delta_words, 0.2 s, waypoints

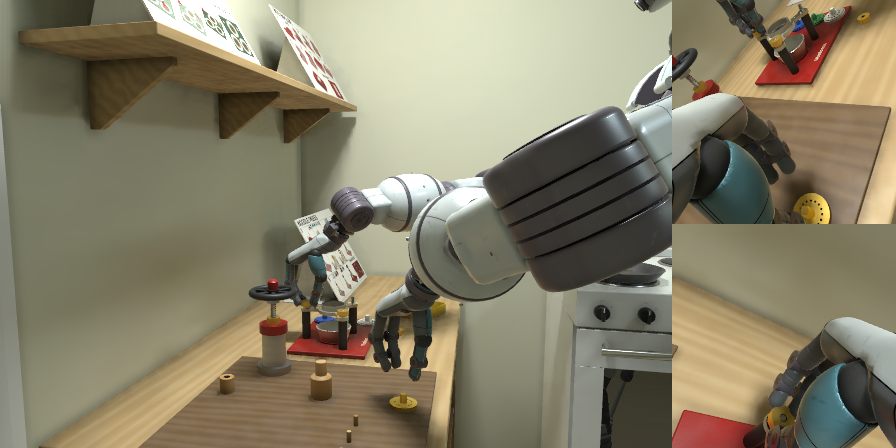R -76 342 1333, 0 100 -1, -88 0 47, 17, tips 21 38 153, 34 75 155, 9 75 155. L 118 371 963, -1 100 -1, 59 0 -81, 40, tips 21 -28 153, 34 -88 154, 9 -88 154. Base. Camera 457, 0 12 99, 100 1 0

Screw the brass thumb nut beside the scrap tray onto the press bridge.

R right 1 near 1 cw 20 close 15t502511497i499494498m500493497 L right 0t500500500i500501500m500500500 B500500500
